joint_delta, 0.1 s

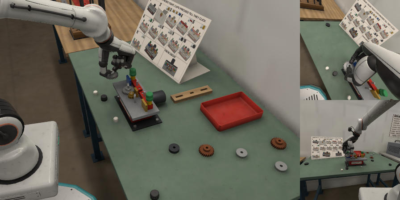R joints -28 -12 128 7 43 -35, 420 264 122, -14 -2 -99, 74 66 -12, 6, tips 25 47 155, 25 84 156, 9 65 89, -15 61 80, -32 60 72. Torso joints 392. Base. Camera 358 -676 755, 17 75 -64, 98 -22 0

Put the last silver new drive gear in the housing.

R556480506511542423494t502518491i503483490m500500500r500500500l501500500 B500500500
